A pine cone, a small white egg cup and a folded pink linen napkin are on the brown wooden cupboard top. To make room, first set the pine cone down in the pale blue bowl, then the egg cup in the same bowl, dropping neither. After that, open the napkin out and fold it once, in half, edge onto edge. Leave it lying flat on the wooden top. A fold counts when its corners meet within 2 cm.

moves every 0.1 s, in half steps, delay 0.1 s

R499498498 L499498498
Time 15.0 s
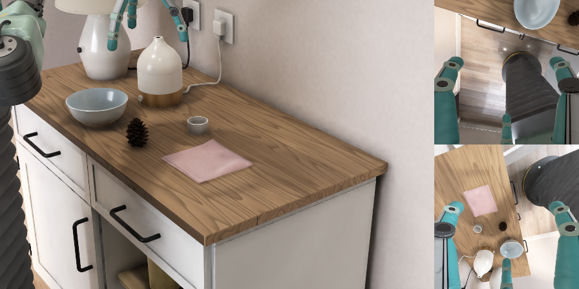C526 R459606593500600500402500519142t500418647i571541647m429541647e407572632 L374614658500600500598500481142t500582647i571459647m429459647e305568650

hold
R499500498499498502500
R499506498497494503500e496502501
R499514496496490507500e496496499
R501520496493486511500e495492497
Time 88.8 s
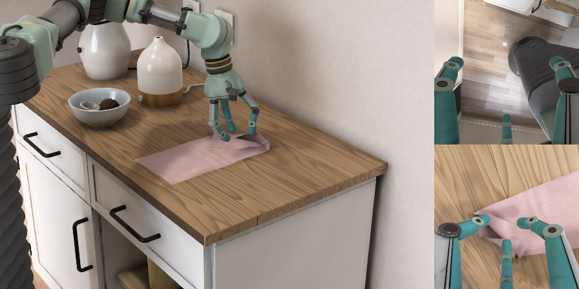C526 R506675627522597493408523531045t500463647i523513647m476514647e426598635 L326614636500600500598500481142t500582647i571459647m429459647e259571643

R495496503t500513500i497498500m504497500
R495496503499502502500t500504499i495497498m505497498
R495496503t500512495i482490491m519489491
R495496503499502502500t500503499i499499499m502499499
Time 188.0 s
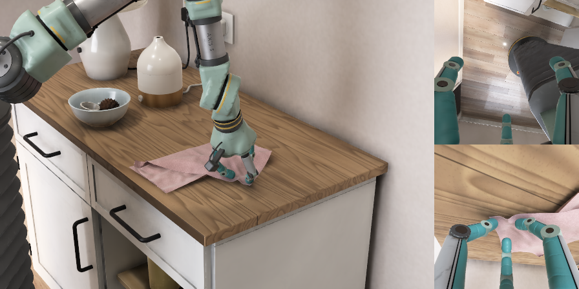C526 R509684591522592533452480585033t500476646i521512647m478512646e477562574 L327614636500600500598500482142t500582647i571459647m429459647e259571643

hold
Ri501500500
hold
Rt500497501i501499500
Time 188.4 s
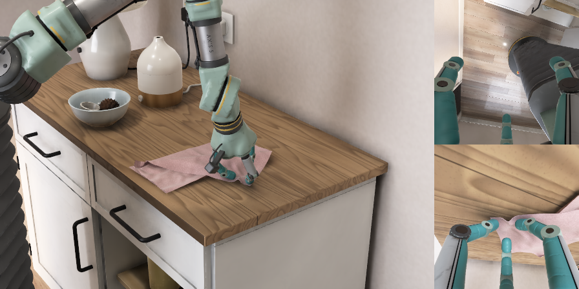C526 R509684591522592534452480585032t500477646i520513646m478512646e477562574 L326614636500600500598500481142t500582647i571459647m429459647e259571643

R498502499502500501500t500498501
Rt500502500i496497499m504497499
R497502497t500506499i492495497m509495497
Rt500505498
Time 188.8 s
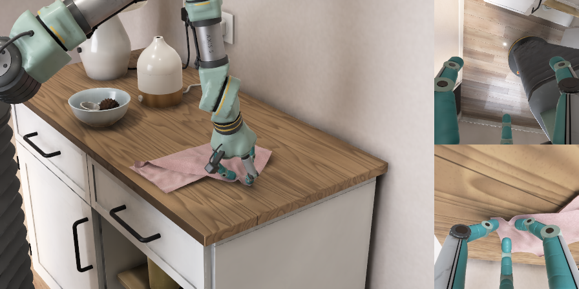C526 R509684591522591534452480585029t500478646i519511646m480511646e477562574 L326614636500600500598500481142t500582647i571459647m429459647e259571643

R496502499t500505498i494496497m507496497
Rt500502500i498498500m502499500
Rt500499501i501500501m499501501
Rt500498502i502501502m497502502
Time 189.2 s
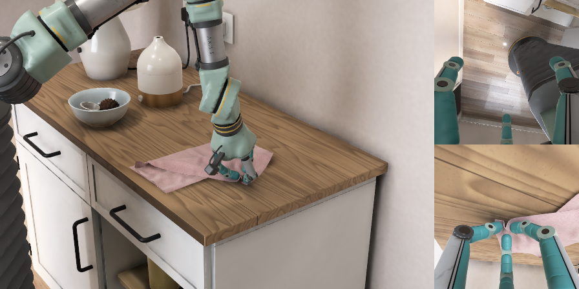C526 R509684591522591534452480585015t500484644i513507644m487508644e477563574 L327614636500600500598500482142t500582647i571459647m429459647e259571643

Rt500500501i499500500m501500500
Rt500500501i499500500m501500500
R497498497t500502500i496498499m504498499
R497500497t500503499i496498498m504497498
Rm504497498
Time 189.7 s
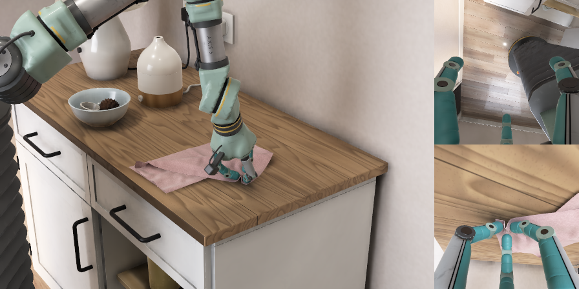C526 R508685591522591534452480585011t500486644i511507644m488507644e477563574 L327614636500600500598500482142t500582647i571459647m429459647e259571643

R497498497t500502500i497498499m503498499
R497498497
Rt500501500
R497498497t500501500i498499500m502499500
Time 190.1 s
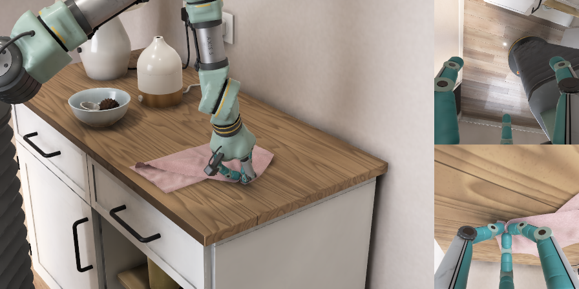C526 R508685591522591534452479585004t500488644i508505643m492505643e478563574 L327614636500600500598500481142t500582647i571459647m429459647e259571643

Rt500501500
R497498497t500501500
Rt500502500m502499499
R497498495i498499499
hold
R497500495
Rt500501500
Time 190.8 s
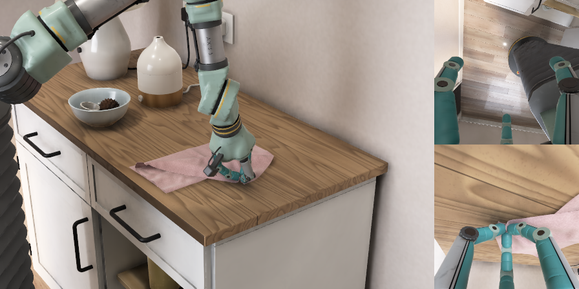C526 R508685590522591534452479585003t500490644i508505643m492505643e478563574 L327614636500600500598500482142t500582647i571459647m429459647e259571643

hold
R495500495i498498499
Rm502498499
hold
Rt500501500
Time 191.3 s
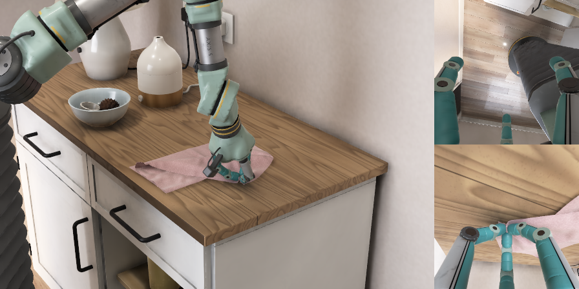C526 R508685590522591534452479585003t500491644i508505643m492505643e478563574 L327614636500600500598500482142t500582647i571459647m429459647e259571643

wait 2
R498496499498500501500i497497499
R498492501495500505500
R496484507490500508500m503498499e495480478
R501474511488500507500t500502499e498474454
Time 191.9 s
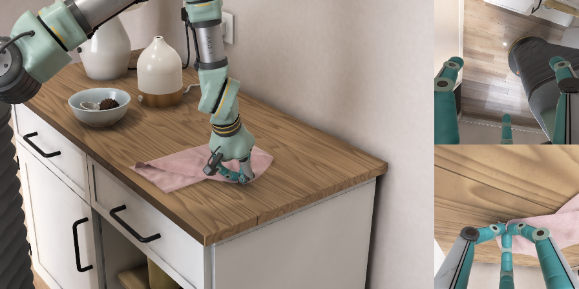C526 R507684590520593532453481586003t500490645i508505644m492505643e477562573 L327614636500600500598500481142t500582647i571459647m429459647e259571643

R510466511484502504500t500501500i499499500m501500501e510478406
R506466510484502506500t500499501i500500501m499500501e524494370
R497472510487500509500e523508386
R494480507491498510500t500501500e515512436
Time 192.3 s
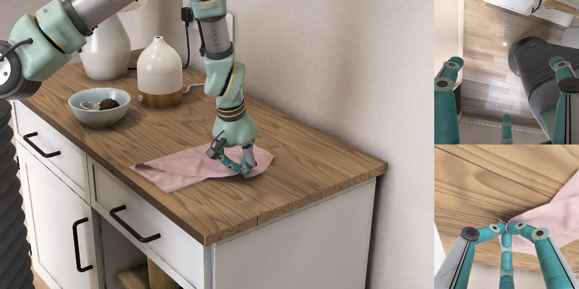C526 R508680592517596524454486588003t500489645i508505645m492505644e479559559 L326614636500600500598500482142t500582647i571459647m429459647e259571643

Re506508479
R496494501m501500500
Ri499499499
hold
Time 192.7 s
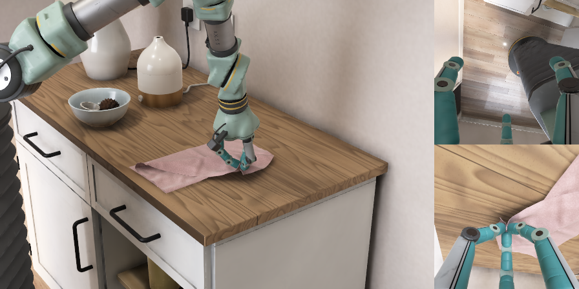C526 R508678593513597521454487588003t500490645i508505645m492505645e480560551 L327614636500600500598500482142t500582647i571459647m429459647e259571643

hold
hold
hold
R498488506496496499500
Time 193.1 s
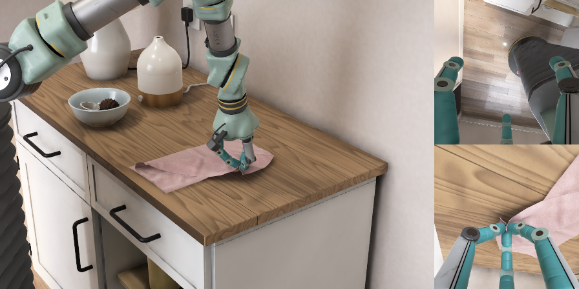C526 R508678592513597521454487588003t500490645i508505645m492505645e480560551 L327614636500600500598500481142t500582647i571459647m429459647e259571643

R496478514492492498500
R497462528484484498500e489484526
R495452536480478499500e483478541
R495450544476476498500e480478555
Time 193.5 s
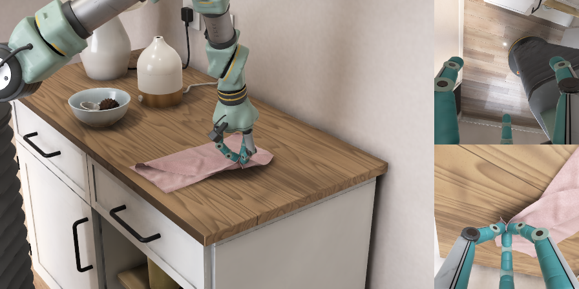C526 R508673596513598514447495584003t500490645i508505645m492505645e478557554 L327614636500600500598500481142t500582647i571459647m429459647e259571643

R493456544476476498500e466474582
R492464546476476498500e445470624
R492472547478474496500e431472647
R493480542483478495500e442486621
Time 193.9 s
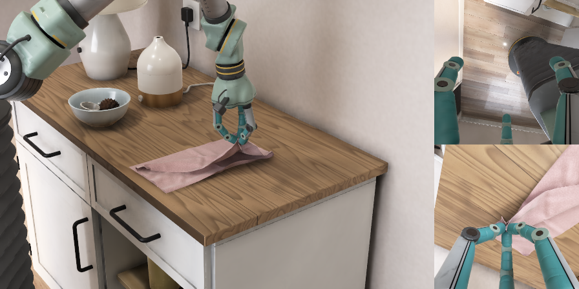C526 R507667604513599501434508575003t500490645i508505645m492505645e470551573 L327614636500600500598500481142t500582647i571459647m429459647e259571643

R493488525e468498568
hold
hold
hold
